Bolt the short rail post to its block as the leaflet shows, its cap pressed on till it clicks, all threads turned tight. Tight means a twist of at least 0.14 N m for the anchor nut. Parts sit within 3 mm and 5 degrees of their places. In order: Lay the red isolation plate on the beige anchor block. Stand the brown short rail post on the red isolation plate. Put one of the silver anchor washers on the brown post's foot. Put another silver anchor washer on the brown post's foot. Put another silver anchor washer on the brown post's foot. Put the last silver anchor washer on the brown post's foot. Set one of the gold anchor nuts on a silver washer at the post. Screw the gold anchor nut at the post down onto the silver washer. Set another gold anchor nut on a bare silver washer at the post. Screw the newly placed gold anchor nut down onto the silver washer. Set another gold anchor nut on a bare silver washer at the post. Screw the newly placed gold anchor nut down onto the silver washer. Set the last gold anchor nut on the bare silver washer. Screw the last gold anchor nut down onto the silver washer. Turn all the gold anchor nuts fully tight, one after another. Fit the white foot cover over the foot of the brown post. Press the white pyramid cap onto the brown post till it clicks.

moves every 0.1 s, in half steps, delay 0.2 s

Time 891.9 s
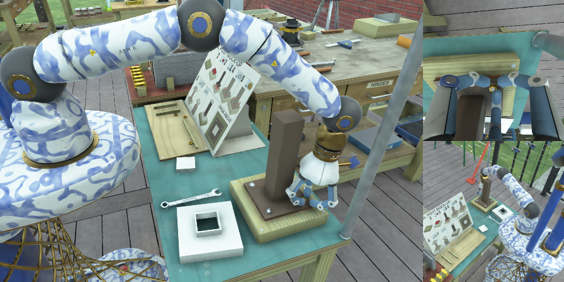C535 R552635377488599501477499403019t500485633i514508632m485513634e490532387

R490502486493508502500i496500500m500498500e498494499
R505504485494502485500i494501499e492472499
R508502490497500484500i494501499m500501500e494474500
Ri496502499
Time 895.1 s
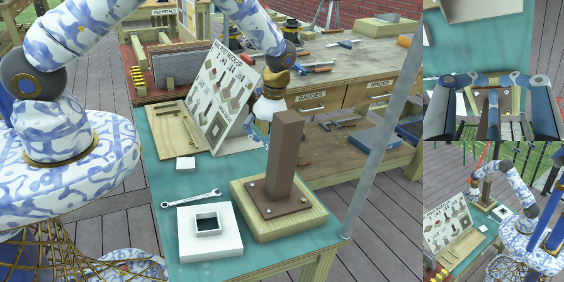C535 R529618418494600501595506469020t500482633i515509632m484509633e474502398

R405498559503468497500e461468515
R415506571501468498500
R426514583501470498500
R434522592501472498500
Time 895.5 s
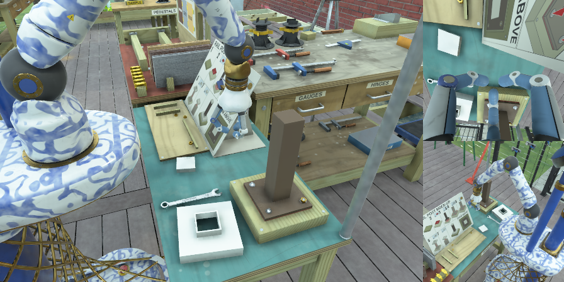C535 R507616429497600503600503493020t500482633i515509632m484509633e464491401

R443524595500472500500
R447526596500472500500
R449528597501474498500
R448528599501474498500
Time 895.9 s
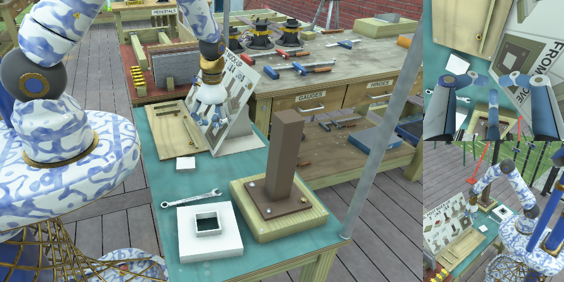C535 R492621450498600502598502517020t500482633i515509632m484509633e460494415

R452528600501474498500
R453528598501474498500
R452528600500474500500
R452528600500474500500
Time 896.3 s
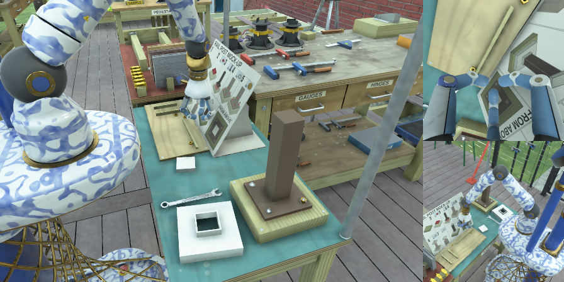C535 R483626469499600501594500534020t500482633i515509632m484509633e457499426

R453528596501474498500
R457528585501478498500
R467526569501482498500
R479526544501488498500
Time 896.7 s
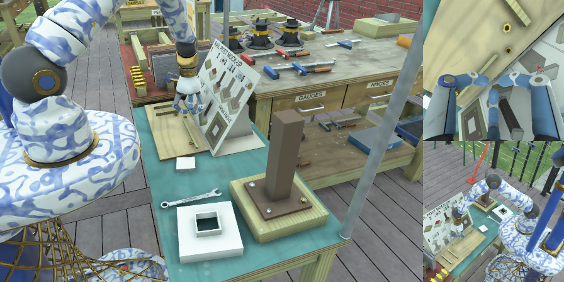C535 R473632490499600500586501551020t500482633i515509632m484509633e453509440

R491526520
R498520506
R501510498
hold
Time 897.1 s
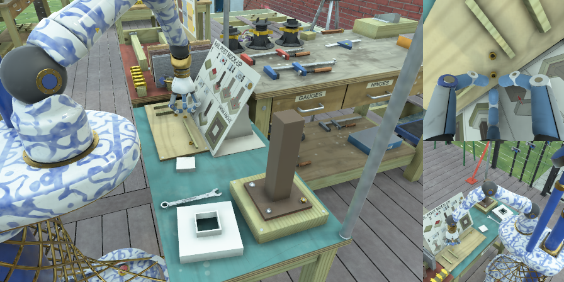C535 R468638500500600499581500559020t500482633i515509632m484509633e451517447

hold
hold
hold
R501514498501498503500
R503528499
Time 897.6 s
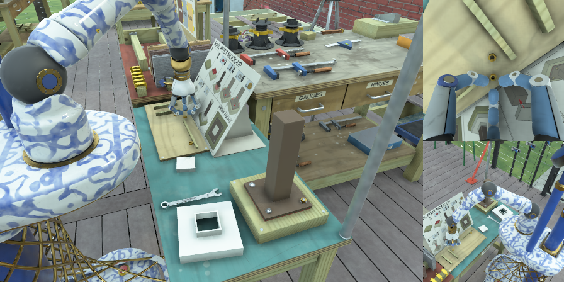C535 R468640500501600500581500559020t500482633i515509632m484509633e451517447

R503530499500498500500
R501520498500498500500
R501510498
hold
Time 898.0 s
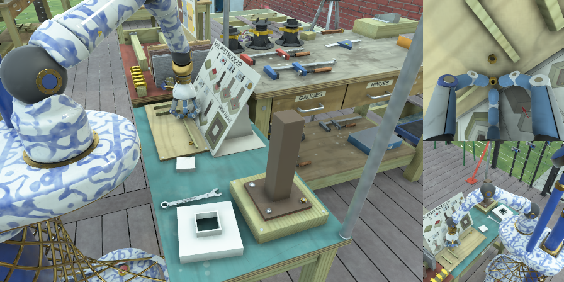C535 R468644500500600500580500560020t500482633i515509632m484509632e452521448

Rm500501501
R500502500
Rt500503501i498499501m502500501
Rt500505500i496498500m504498500
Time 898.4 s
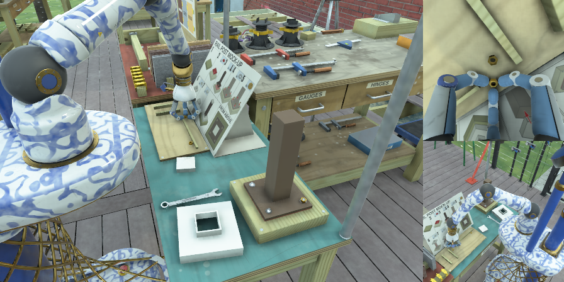C535 R468645500500600500580500560019t500482632i515509632m485508632e452521448

hold
Rt500504500i496497500m504498500
Rt500504500i496498500m504498500
Rt500499500i499499500m501500500
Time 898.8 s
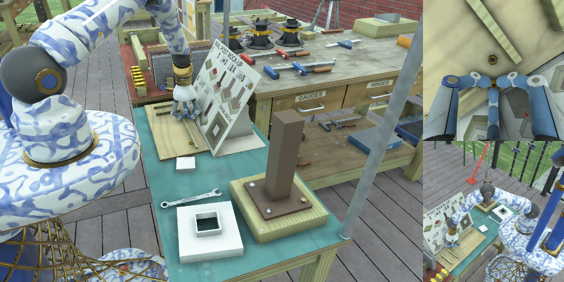C535 R468645500499600500580500560010t500488633i512507632m489507632e452521448

Rt500501498i497498497m503498497
Ri496498497m504498497
Rt500504498i496498497
Rt500503499i496498498
hold
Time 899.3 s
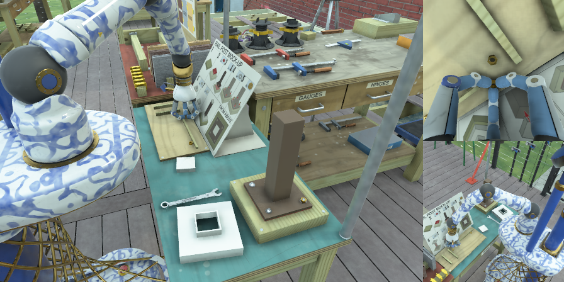C535 R468645500499600500580500560009t500487632i511507632m489506632e452522448

Rm504498498
hold
R500498500
R500490500
R501478496
R508464471
R516458444500502500500
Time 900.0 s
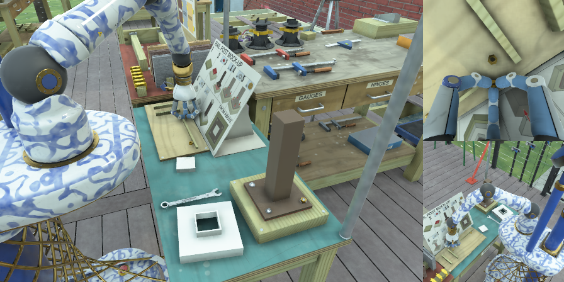C535 R468644500499600500580500560009t500488632i511507632m489506632e452521448

R530460423e521446448
R539464414498502499500e526450441
R543470407497502501500
R546474406497502501500
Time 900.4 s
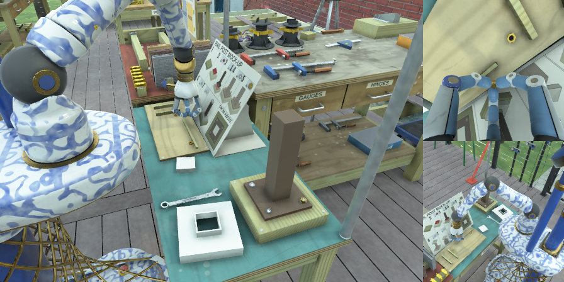C535 R473636488500600501580500559009t500488632i511507632m489506632e454511441

R548476406497502501500
R548476406
R548476406497502501500
R549478409
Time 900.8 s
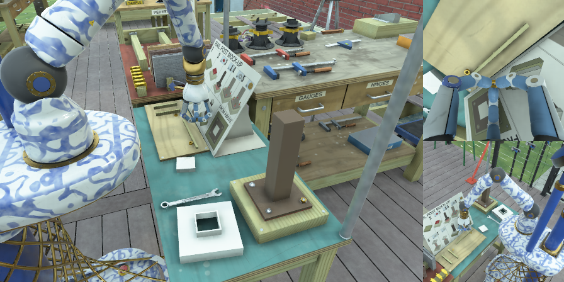C535 R482630467499600500581501558009t500488632i511507632m489506632e460502428

R551480409
R553480410
R556482413497500501500
R562484415
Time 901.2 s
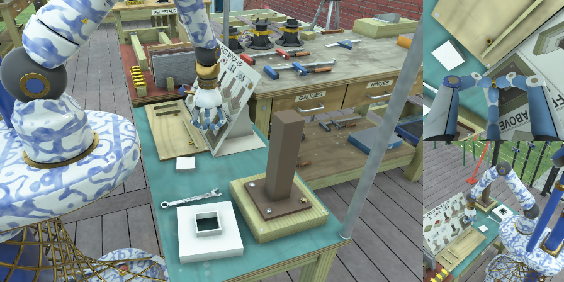C535 R493626448499600499582501558009t500488632i511507632m489506632e464497414

R568488417497500501500
R571490420497498501500
R578496429497500501500
R585500435496504501500
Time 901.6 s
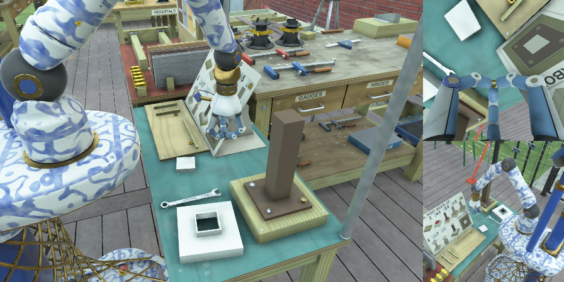C535 R506623430498600498582503558009t500488632i511507632m489506632e468496401

R589504441496506501500
R592506446496506501500
R592508444496506501500
R588508443497506501500
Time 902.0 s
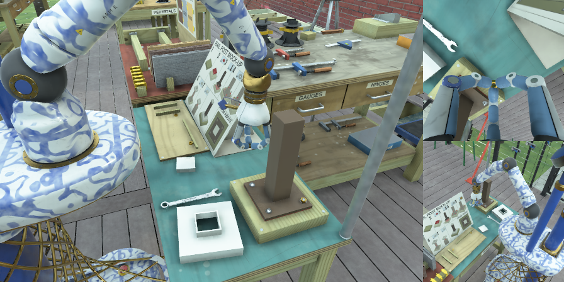C535 R524623416496600496583505556009t500488632i511507632m489506632e474501393

R578508442497506501500
R563508443498506499500
R535514457
R511520474
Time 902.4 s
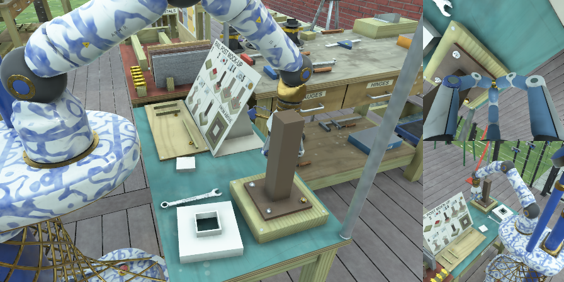C535 R541624403494600494585508552009t500488632i511507632m489506632e482512388

R497520489
R496514494
hold
hold
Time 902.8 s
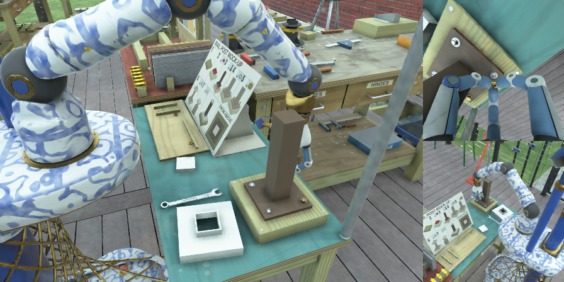C535 R544628398495600494586508551009t500488632i511507632m489506632e485516385

R500500500
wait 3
R498502499
R498506499
R501510498
R501512498
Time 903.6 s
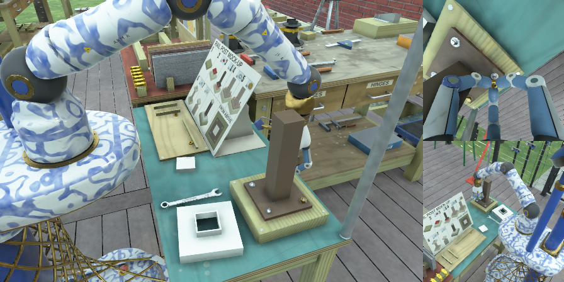C535 R544629398495600493586508551009t500488632i511507632m489506632e485517385

R500512500e503508491
R500510500e504508493
R500510500i497497498m503497498
R499512502
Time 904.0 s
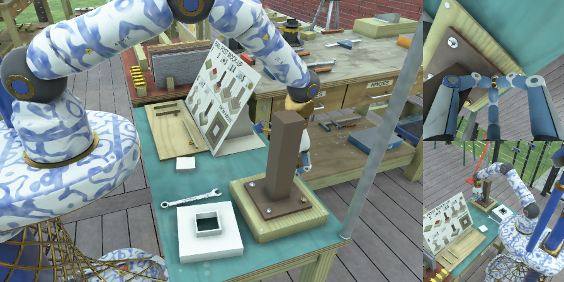C535 R543631398495600493586508551009t500488632i511507632m489506632e485518384

R500512500
R500500500i496498498m504499498
R500498500
hold
